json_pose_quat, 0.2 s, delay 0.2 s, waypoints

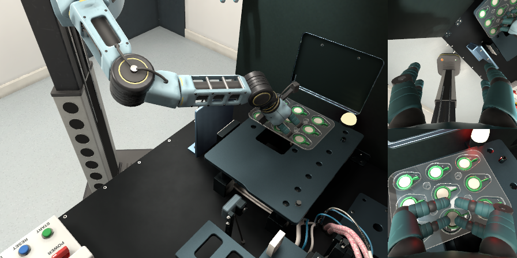R 623 -332 145, 56 26 -79, 42 -91 0, 6, tips 19 -11 109, 19 11 109, -19 11 109, -19 -11 109. L 453 -64 443, 0 0 -100, 0 -100 0, 112, tips 19 66 131, 19 -66 131, -19 -66 131, -19 66 131. Camera 329 -1003 786, 2 72 -70, 100 -3 -1
{"right": {"position": [0.623, -0.332, 0.145], "rotation": [0.072, -0.924, -0.202, -0.318], "gripper": 0.006, "thumb": [0.019, -0.011, 0.109], "index": [0.019, 0.011, 0.109], "middle": [-0.019, 0.011, 0.109], "ring": [-0.019, -0.011, 0.109]}, "left": {"position": [0.453, -0.064, 0.443], "rotation": [0.001, -1.000, 0.000, 0.001], "gripper": 0.112, "thumb": [0.019, 0.066, 0.131], "index": [0.019, -0.066, 0.131], "middle": [-0.019, -0.066, 0.131], "ring": [-0.019, 0.066, 0.131]}}

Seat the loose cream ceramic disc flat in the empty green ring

{"right": {"position": [0.620, -0.330, 0.145], "rotation": [0.071, -0.924, -0.202, -0.319], "gripper": 0.004, "thumb": [0.019, -0.010, 0.110], "index": [0.019, 0.010, 0.109], "middle": [-0.019, 0.010, 0.109], "ring": [-0.019, -0.010, 0.109]}, "left": {"rotation": [0.000, -1.000, 0.000, 0.001]}}
